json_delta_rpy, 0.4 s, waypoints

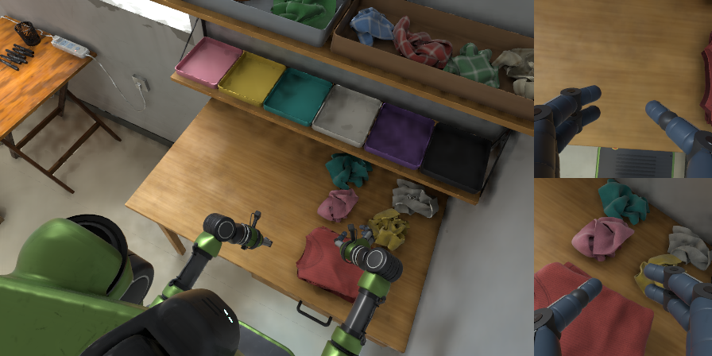R 582 -151 953, 74 15 -66, 49 -79 37, 43, tips 0 -30 146, 12 29 147, -12 30 146. L 447 138 887, 42 0 -91, 0 -100 0, 45, tips 0 32 145, 12 -30 147, -12 -31 147. Base. Camera 79 -77 2017, 45 22 -86, 46 -89 1

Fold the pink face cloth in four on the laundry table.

{"right": {"position": {"x": 31.2, "y": 15.8, "z": -19.0}, "rotation": {"roll": -16.7, "pitch": 4.5, "yaw": 23.4}, "thumb": {"thumb_x": 0.0, "thumb_y": -0.2, "thumb_z": 0.0}, "index": {"index_x": 0.0, "index_y": -0.1, "index_z": 0.1}, "middle": {"middle_x": 0.0, "middle_y": -0.1, "middle_z": 0.1}}, "left": {"position": {"x": 0.1, "y": 0.1, "z": -0.2}, "thumb": {"thumb_x": 0.0, "thumb_y": 0.3, "thumb_z": 0.2}, "index": {"index_x": 0.0, "index_y": 0.1, "index_z": 0.1}, "middle": {"middle_x": 0.0, "middle_y": 0.1, "middle_z": 0.1}}, "base": {"forward": 0.0, "left": 0.2, "turn_left": 0.0}}
